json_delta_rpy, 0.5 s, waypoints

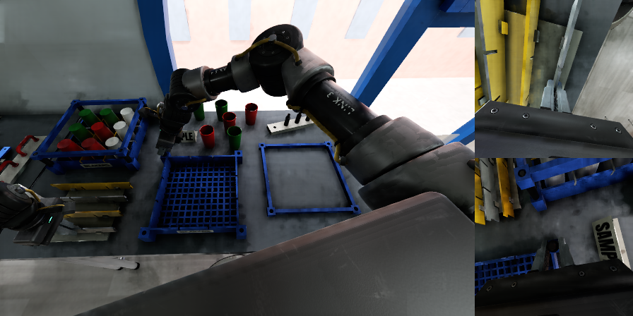R 592 123 935, 13 49 -86, 97 -26 0, 19. L 399 416 881, 0 0 -100, -96 27 0, 3. Base. Head -17 54. Camera 120 -21 1451, 56 -17 -81, -29 -96 0

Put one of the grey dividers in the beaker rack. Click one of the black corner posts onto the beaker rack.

{"right": {"position": {"x": -1.0, "y": -1.0, "z": 6.8}, "rotation": {"roll": -0.2, "pitch": 0.0, "yaw": 0.0}, "grip": 0.00}, "left": {"position": {"x": 0.0, "y": -0.4, "z": -0.1}, "grip": 0.00}}
